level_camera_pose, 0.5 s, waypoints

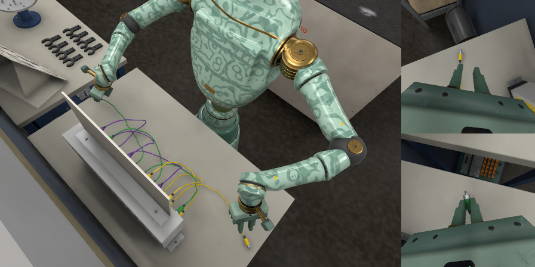R -384 923 683, -41 90 11, 27 0 96, 13. L 226 844 123, 10 91 -40, -98 0 -22, 25. Base. Camera 982, 8 87 49, 100 -9 0
R404731421459590511527500596013 L556711281510591460402500478025 B500500500

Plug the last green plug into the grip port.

R429731430458591501503500600000 L564729276515591461406501465025
